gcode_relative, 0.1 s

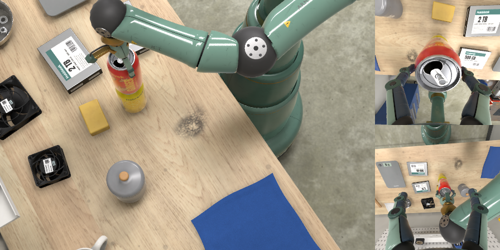R 359 1 436, 0 0 -100, 0 100 0, 83, tips 0 -50 96, 0 49 97. L 473 31 239, 0 0 -100, 0 -100 0, 60, tips 0 36 97, 0 -34 97. Camera 587 467 1131, -17 -27 -95, -85 53 0

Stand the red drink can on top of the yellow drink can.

T2 G91 G1 X0.0 Y-0.4 Z-2.0 A0.0 B0.0 C0.0 S45.0
